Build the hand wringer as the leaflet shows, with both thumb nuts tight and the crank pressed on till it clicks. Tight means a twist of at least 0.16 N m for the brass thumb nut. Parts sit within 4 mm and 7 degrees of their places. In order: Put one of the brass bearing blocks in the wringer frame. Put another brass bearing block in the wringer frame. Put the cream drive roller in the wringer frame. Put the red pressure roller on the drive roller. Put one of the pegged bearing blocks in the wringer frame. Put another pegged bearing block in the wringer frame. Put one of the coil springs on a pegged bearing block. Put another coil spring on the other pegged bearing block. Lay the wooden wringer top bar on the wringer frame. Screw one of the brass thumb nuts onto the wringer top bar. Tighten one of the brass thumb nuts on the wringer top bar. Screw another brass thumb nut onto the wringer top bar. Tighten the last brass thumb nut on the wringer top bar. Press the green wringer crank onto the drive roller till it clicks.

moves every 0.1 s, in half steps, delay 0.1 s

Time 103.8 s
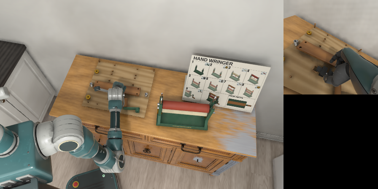C561 R454793416478597505521499598027t515517625i515576625m506543574r490540566l478539560e462759307

hold
hold
hold
R501498498
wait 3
R497522497
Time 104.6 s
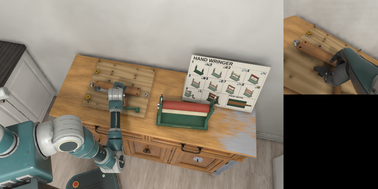C561 R454793416478597505521499598027t515517625i515576625m506543574r490540566l478539560e462759307

R492544498501500503500
R490552499
R489540501
R494524500
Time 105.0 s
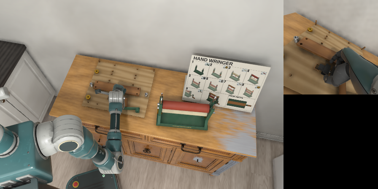C561 R453801416477597506521499598027t515517625i515576625m506543574r490540566l478539560e460760306

hold
R499500497
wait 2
Rt500505500i500495500
hold
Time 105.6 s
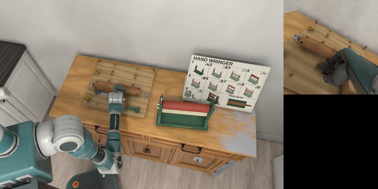C561 R453803416477597506521499598027t515517625i515576625m506543574r490540566l478539560e460760306

Rt500505500i500495500
Rt500505500i500495500
Rt500505500i500495500
Rt500501500i500497500
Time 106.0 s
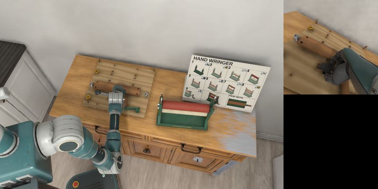C561 R453803416477597506521499598018t515523625i515570626m506543574r490540566l478539560e460760306

Rt501508498i501491498m500500499l501500499
Rt501516495i502483495m500500497r500500497l501500497
Rt502523493i503477493
Ri503478493m500500497r500500497l501500497
